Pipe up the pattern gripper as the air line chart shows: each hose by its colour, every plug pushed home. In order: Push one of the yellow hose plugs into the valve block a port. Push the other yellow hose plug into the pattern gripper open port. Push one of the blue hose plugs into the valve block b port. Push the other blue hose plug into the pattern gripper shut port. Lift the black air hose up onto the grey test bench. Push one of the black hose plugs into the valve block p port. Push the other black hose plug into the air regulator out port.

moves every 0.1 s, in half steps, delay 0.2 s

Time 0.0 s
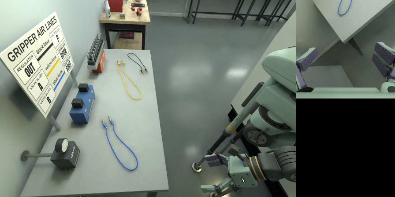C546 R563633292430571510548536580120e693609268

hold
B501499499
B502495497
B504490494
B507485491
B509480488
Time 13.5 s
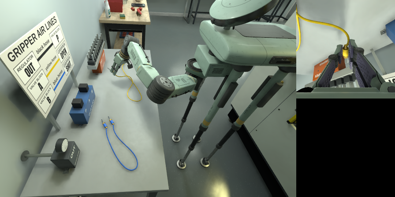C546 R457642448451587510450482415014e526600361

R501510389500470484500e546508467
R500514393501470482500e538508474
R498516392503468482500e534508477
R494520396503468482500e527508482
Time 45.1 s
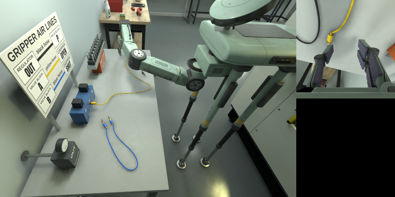C546 R461651535489597521412500453058e495610437

hold
hold
hold
R504500501500506502500
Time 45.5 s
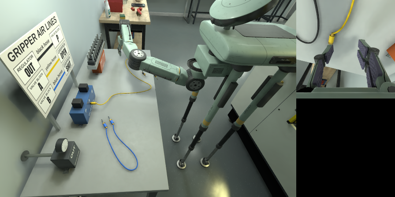C546 R461651534489597521412500453058e495610437

R510498502501516504500
R522494501501524504500
R533494499501530504500
R536496500500532500500
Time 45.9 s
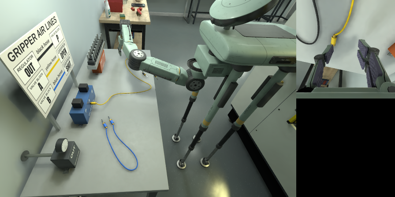C546 R462651535489597522409499458058e495610436

R532500501499530496500
R522504503497522495500e501502506
R514508504499514496500e501498506
R504506501498506498500e499504504
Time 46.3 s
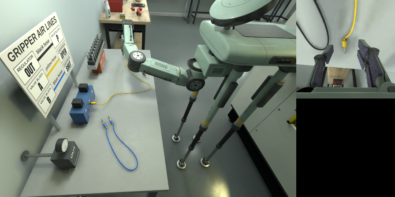C546 R469650535493597525402499479058e494611434

Re500502502
R500500500500500500500
hold
hold
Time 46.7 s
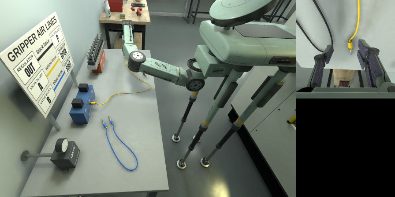C546 R471652535497597524401500486058e494612435

hold
hold
hold
hold
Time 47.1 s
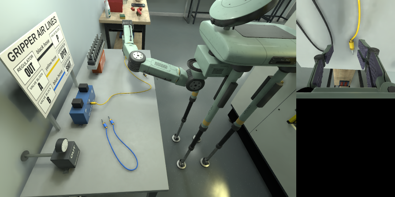C546 R471651535496597524401500486058e494611435

hold
hold
hold
hold
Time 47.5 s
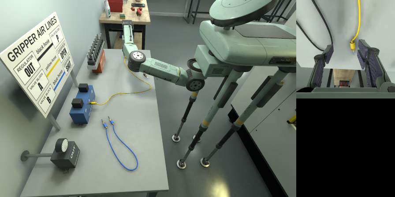C546 R471651535496597524401500486058e494611435

hold
hold
hold
hold
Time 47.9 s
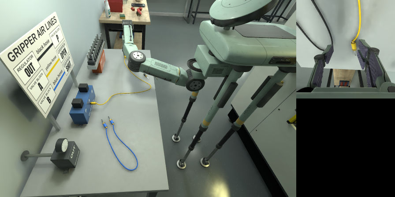C546 R471651535496597524401500486058e494611435

hold
R481496503
R465494507500498502500
R460500508500498500500
